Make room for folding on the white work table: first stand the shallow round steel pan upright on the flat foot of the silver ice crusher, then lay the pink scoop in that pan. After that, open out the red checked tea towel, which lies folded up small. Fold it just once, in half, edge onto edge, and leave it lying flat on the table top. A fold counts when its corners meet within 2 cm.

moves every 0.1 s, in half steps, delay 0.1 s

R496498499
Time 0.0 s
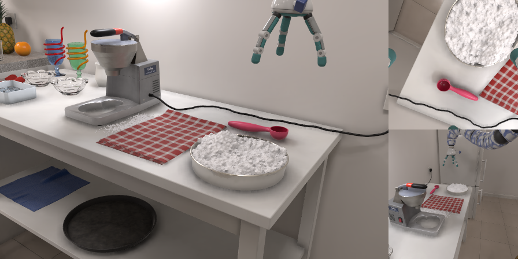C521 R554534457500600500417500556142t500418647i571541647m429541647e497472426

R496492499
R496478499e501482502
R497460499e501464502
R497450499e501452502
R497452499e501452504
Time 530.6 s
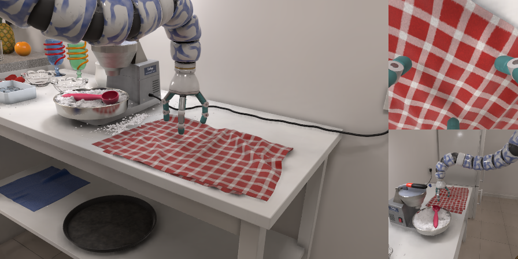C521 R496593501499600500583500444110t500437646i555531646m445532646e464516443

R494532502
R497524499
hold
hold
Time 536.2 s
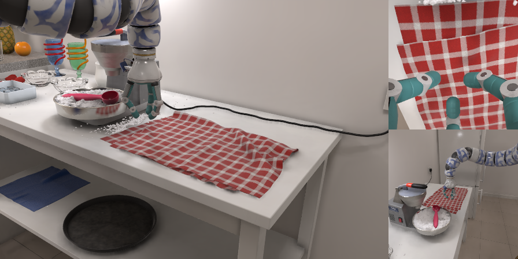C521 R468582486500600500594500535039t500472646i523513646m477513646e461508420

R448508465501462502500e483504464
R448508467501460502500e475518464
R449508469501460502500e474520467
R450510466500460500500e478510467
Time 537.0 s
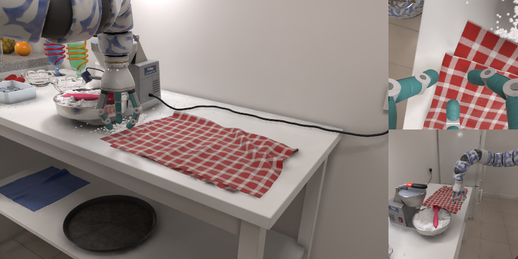C521 R451585474500600500567500574042t500471647i525514647m475514646e454509409

R457506475499468503500e479510476
R465504478500474500500e480510479
R476504485500484500500e485510486
R487502492
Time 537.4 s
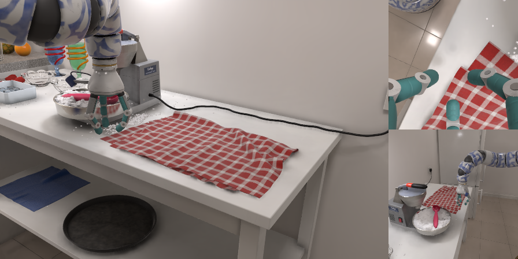C521 R446586471500600500556500583042t500471647i525514647m475514646e451511405

hold
hold
hold
R510512499496498501500
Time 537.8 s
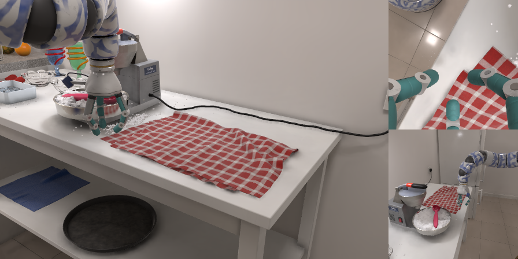C521 R446586471500600500556500583042t500471647i525514647m475514646e450511405

R524524496492494503500
R532536493490492501500
R532538493490492501500
R523536494
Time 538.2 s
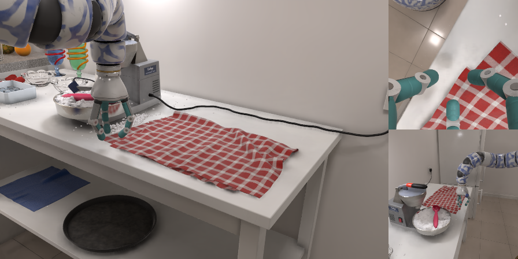C521 R451592469498600495553506585042t500471647i525514647m475514646e452513408

R514532497496498499500
R506528498
R501526497
R499520498
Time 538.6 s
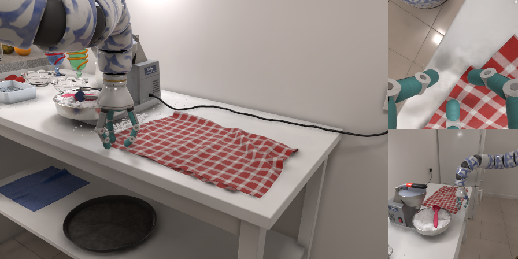C521 R452596469498600493552507585042t500471647i525514647m475514646e453515409

hold
hold
hold
hold
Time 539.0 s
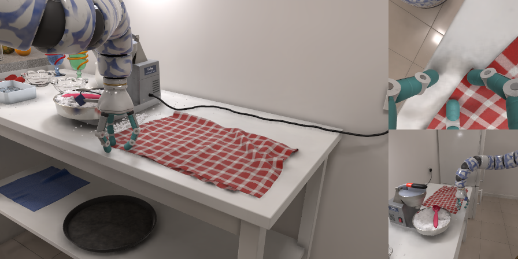C521 R452598469498600494552506585041t500471647i524514646m475514646e452515409

R500500500500498500500t500505500i496498501m504498501
R502500499
R506500498500496500500t500505500i496498500m504498500
R506500498499496498500t500505500i495498500m505498500e497506499
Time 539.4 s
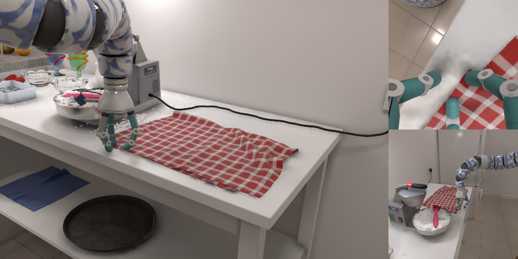C521 R453598469498600494551506586032t500477647i521512647m479512647e453515409

R506500498499494498500t500505500i495498500m505498500e493512498
R506500498499494498500t500505500i496498500m504498500e491514499
R506500498500492500500t500505500i496498500m505497500e495510498
R508500497500492500500t500505500i496498500m505497500
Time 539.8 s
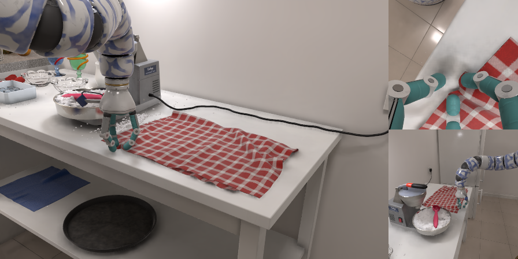C521 R454598469499600494548506588020t500483647i516509646m484509647e452517408

R508500497499490498500t500505500i496498500m505497500
R506500498499490498500t500505500i496498500m505497500
R506500498499486498500t500505500i496497500m505497500
R506500498499484498500t500505500i496498500m505497500
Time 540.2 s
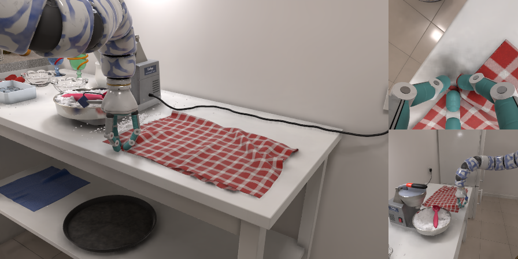C521 R456598469500600493542506591008t500490647i511506647m490506647e452516408

R506500498499480498500t500505500i496498500m505497500
R504500499499476498500t500505500i495498500m505497500e501500502
R504502499499474498500t500505500i495497500m505497500e496506501
R504502499499476498500t500506499i494497499m506497499
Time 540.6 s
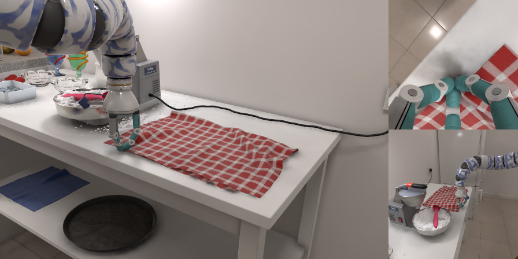C521 R457597468502600493530506595001t500493648i509505648m493503648e452516408

R501502497499482498500t500507499i498499499m507497499e494510500
Rt500512494i485492492m515492491
Rt500524484i470484477m530484476
Rt500534473i459478460m540477457
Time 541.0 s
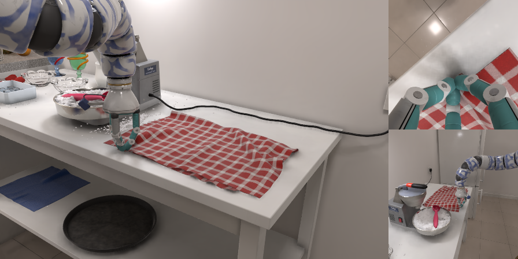C521 R457597468503600493524506597000t500496648i507503647m494504649e452516408

Rt500534472i460479459m541476455
Rt500533473i461479460m540476456
hold
hold
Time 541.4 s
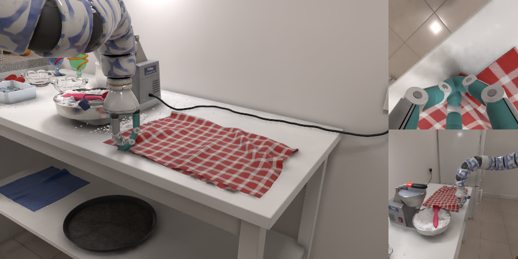C521 R457597468503600493524506597000t500497647i507503647m495504648e452516408

hold
hold
hold
R501490504503504501500
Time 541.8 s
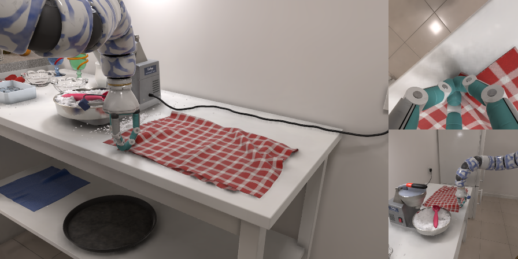C521 R457597468503600493524506597000t500497647i507503647m495505648e452516408

R503476508505508502500
R506462511508510504500
R508454512508512504500
R508456510508510504500
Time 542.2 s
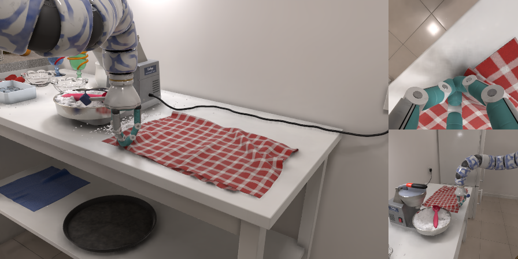C521 R458593469501600496528503596000t500497647i507503647m495505648e452515407

R506462511508508504500
R503474508505506502500
hold
R498494501502502499500
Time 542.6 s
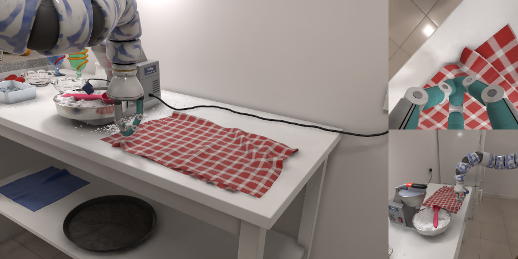C521 R459588471499600500532501595000t500497647i507503647m497506648e453514406

Rt500506496i488494494m509490493
hold
Rt500508495i486494493m511490492
Rt500512492i483493489m515489488
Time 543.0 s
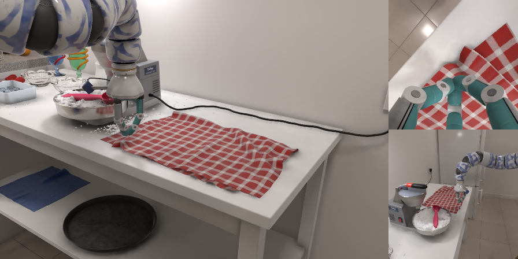C521 R459588471500600500532500595000t500495647i508502648m495505648e453514406

R496500501498502501500t500508494i486495491m512492490
R494502500498506501500t500494498i500503496m498500496
R491504499498510501500t500480499i515512499m483509499e501500504
R489506499498512501500t500475500i520515500m478512500e502496499
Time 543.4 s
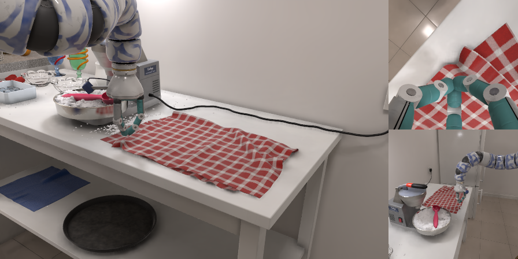C521 R459588471499600499535501594008t500487646i510506645m491506645e453514406

R489506498498512501500t500481501i518511502e507492502
R489506499498512501500i509505501m490505501e508490504
R489506499498514501500e507490502
R489506499499514503500e501502504
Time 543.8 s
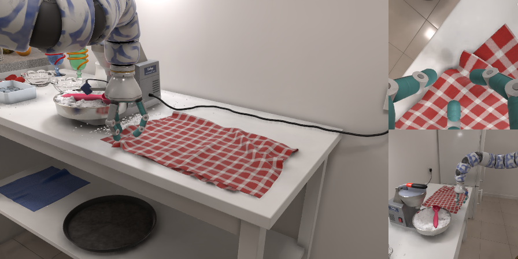C521 R457589471499600498541502591047t500468647i527516647m474516647e454513407

R487506500499514503500e497508503
R489506498499512503500t500501500i500499500m500499500
R489506498498512501500
R489506498496512501500
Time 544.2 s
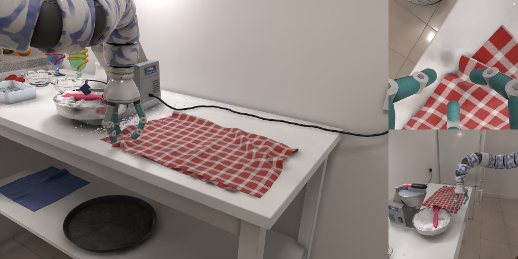C521 R456591470497600497548504588046t500469647i527516647m473515647e453514407

R489506499496514501500
R489510499496514501500
R491514499498510501500
R493520498
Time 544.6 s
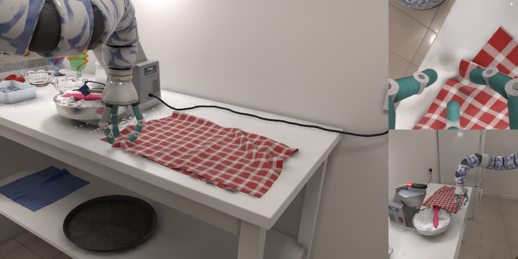C521 R455592470496600496554506584046t500469647i527515647m473515647e452516408

R495524498500504500500
R497528499500502500500
R497524499
hold
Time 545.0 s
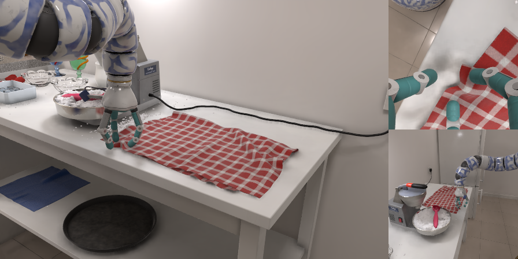C521 R454597470496600496556506583046t500469647i527515647m473515647e451518408

hold
hold
hold
R500500500t500505500i495498500m505497500
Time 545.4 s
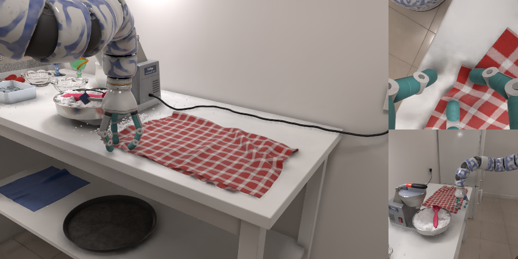C521 R454597470496600496556506583045t500470646i527515647m473515647e451519408

R502500499
R504500499t500505500i495497500m505497500
R506500498t500505500i496497500m505497500
R506500500t500505500i496497500m505497500
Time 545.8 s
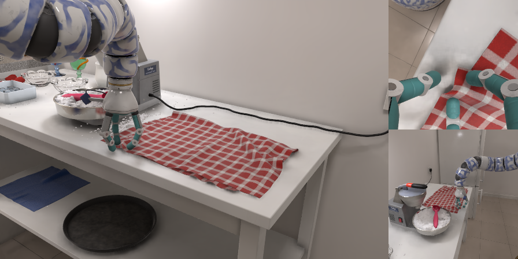C521 R455597470496600496556506583032t500477647i521512647m480512647e451518408

R506500500t500505500i495497500m505497500
R506500500t500505500i495498500m505497500
R506500500t500505500i495498500m505498500
R506500500t500505500i495498500m505498500
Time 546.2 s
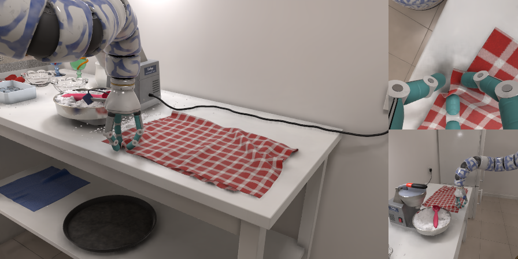C521 R457597470496600496556506583021t500482647i517509647m484509647e452518408

R506500500t500505500i495497500m505498500
R506500500t500505500i495497500m505498500
R506500498t500505500i494497499m506498499
R506500498t500505500i494497499m506498499
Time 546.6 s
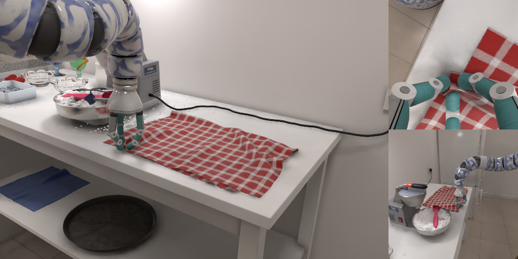C521 R458597470496600496556506583009t500488647i512506647m489506647e453518408

R506500500t500505500i494497500m505498500
R506500500t500506500m505498500
R506500500t500507499i494497499m506497499
Rt500509495i489494494m510495494
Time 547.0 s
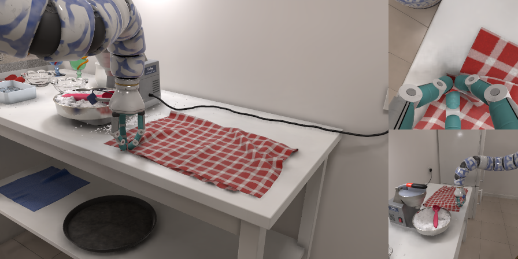C521 R459597470496600496556506583005t500491649i510505649m491505648e453518408

Rt500522487i473485481m526485481
Rt500532476i462478464m537479465
R500502500t500535473i460477458m540477459
Ri460477459
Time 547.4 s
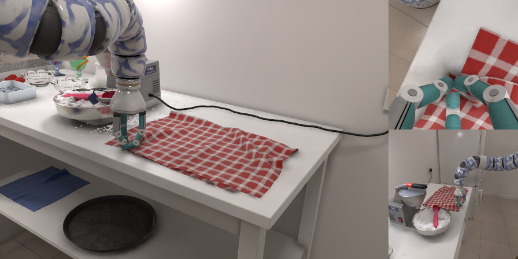C521 R460597470496600496556506583002t500492647i508505647m492504647e453518408

Rm539478460
hold
hold
R499488503502500499500
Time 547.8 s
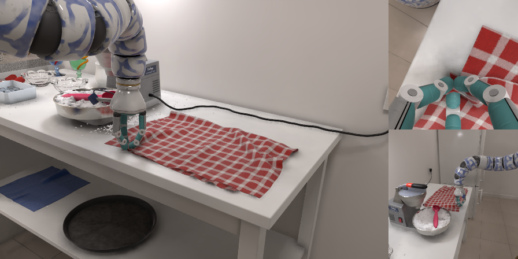C521 R460597470496600496556506583002t500492647i508504647m492504647e453518408

R502474506503500497500
R503458508505500496500e508478493
R503450509504500494500e511470494
R503452509504500494500
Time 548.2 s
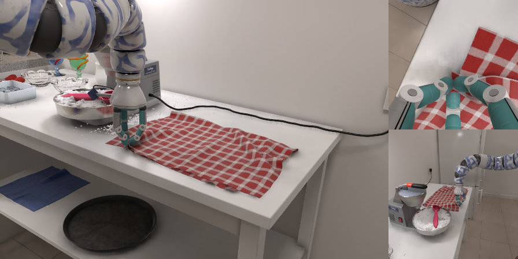C521 R460591471498600498556503583002t500492647i508505647m492504647e454515407

R503458508
R502472506503500497500
hold
hold
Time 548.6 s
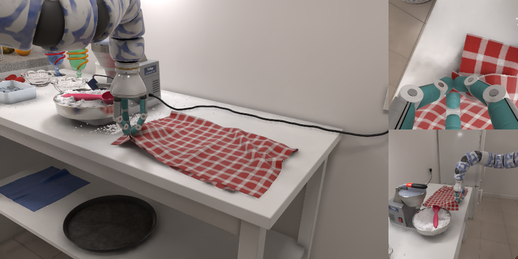C521 R461587472500600500556500583002t500492647i508505647m492504647e455512407

hold
hold
R494516496497500503500
R492534490496500506500
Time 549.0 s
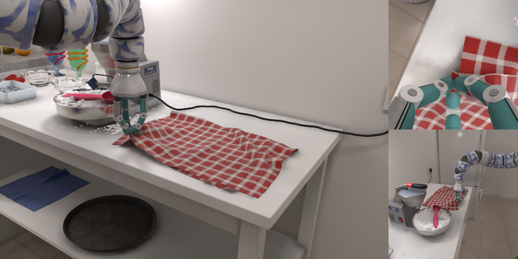C521 R461588472499600499556501583002t500492647i508505647m492504647e455512407

R492546488494500506500
R492546490495500504500
R495540493
R496534495498500501500
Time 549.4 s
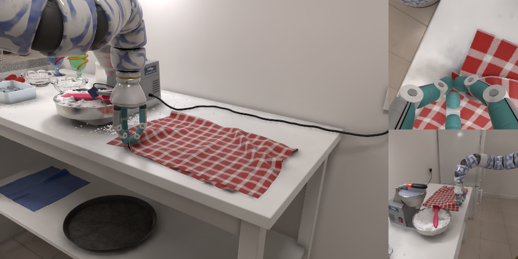C521 R460595470496600496556505583002t500492647i508505647m492504647e454516408

R495522498
hold
hold
hold
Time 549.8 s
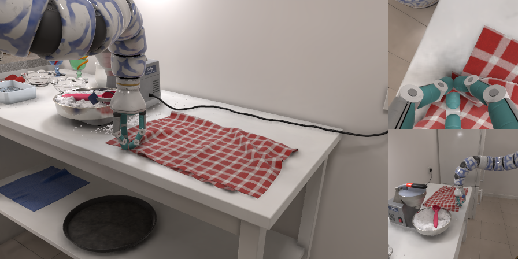C521 R460597470496600496556505583002t500492647i508505647m492504647e453517408

R496504499498500501500t500534474i461477460m539478461
R493504498496500499500t500524482i470483473m530483473
R491504499t500499495i495497492m505497492
R489502499t500479499i517510499m484510499
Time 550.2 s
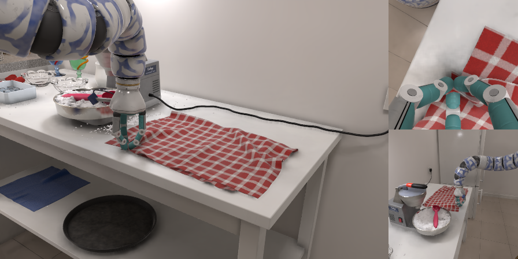C521 R459598470496600495556507583004t500490645i509504645m491504645e453518409

R487500500t500475500i521513500m479513500
R487498500t500478501i522514502m478514502
R487498500t500492500i511507501m490506501
R487500500i506503501
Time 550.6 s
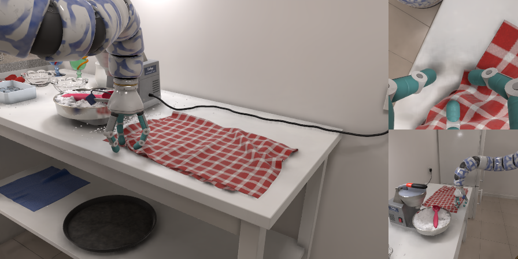C521 R458598470496600494556507583051t500466646i529517646m471517646e453518409

R488500502t500501501m500500501
R490500501i502501501
R490500501
R489500499
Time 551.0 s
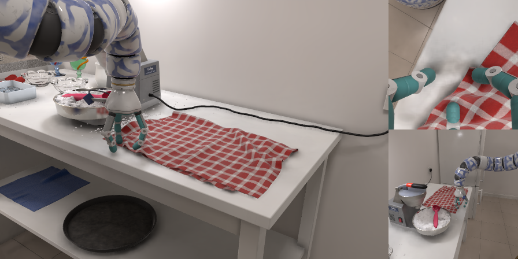C521 R456597470496600494556507583051t500467647i530517646m471517647e452518409

R489500499i501500501
R489500499
R489500499i500499501m501500501
R489500499
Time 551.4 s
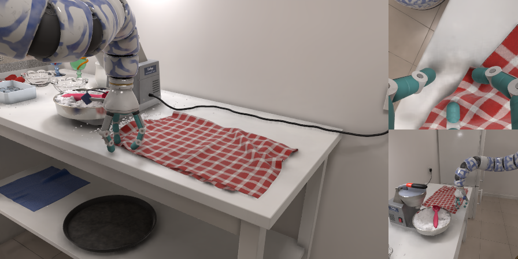C521 R455597470496600495556507583051t500467647i529517647m471517647e451519409

R489500499
Rm501500500
R494502500i500499500
Rm501499499
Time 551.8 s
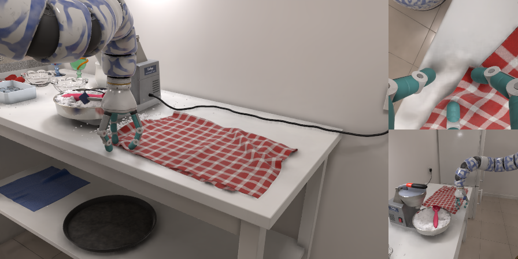C521 R454597470496600495556507583050t500467647i529517647m471517647e451519409

hold
Rm501500499
hold
Rm501500500
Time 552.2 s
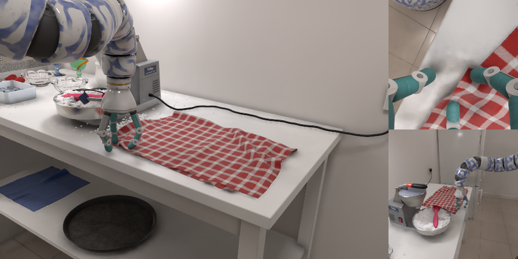C521 R454597470496600495556507583049t500467647i528516647m472516646e451519409

hold
hold
hold
R499490496500498500500t500491500i509505500m492505500
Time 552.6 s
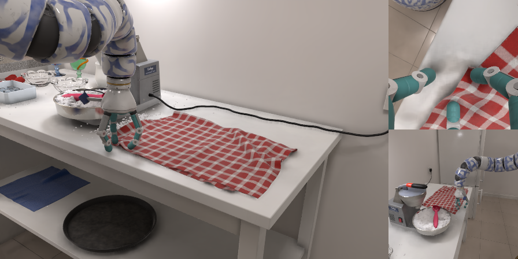C521 R454597470496600495556507583049t500467647i528516647m472516647e451519409

R501482496498496501500t500486500i516509500m485509500
R501480496498492501500i516509499
R502486495498488501500i507504500m493504500e513482500
R502492495498486501500i500501500
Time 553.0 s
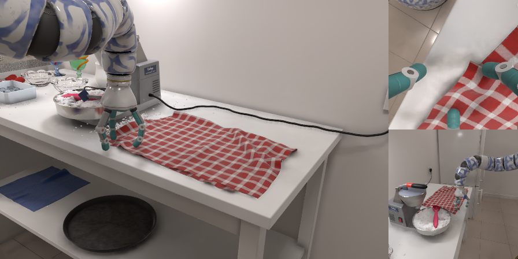C521 R454595470496600494551507585080t500454647i543525647m459524647e452517409

R504494494498484501500i498499500
R502494495497484499500i498499500m501499500
R502494495497482499500
R504494494497482499500
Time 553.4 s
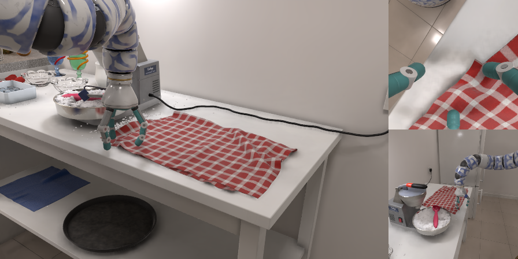C521 R455594469497600492544508589079t500453647i541524647m459524647e453515409

R504494494498482501500
R504494494498484501500
R502494495500484500500
R502494495500484500500
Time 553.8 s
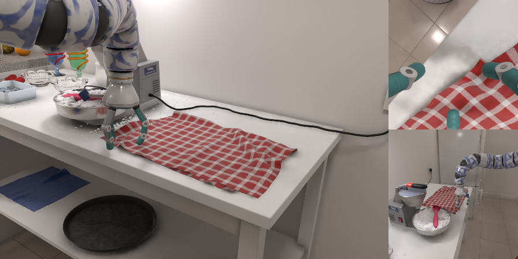C521 R456593468498600491534509593078t500453647i541524647m459523647e454514409

R501494496500486500500
R501496496497490499500
hold
hold
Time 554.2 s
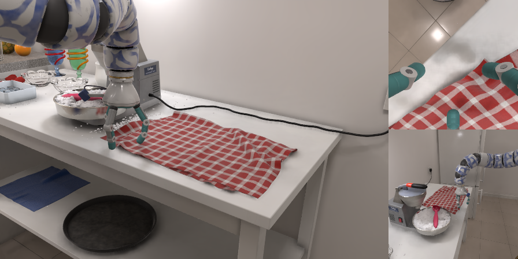C521 R456593467498600491529510595078t500453647i541524647m459523647e455513409

hold
hold
hold
hold
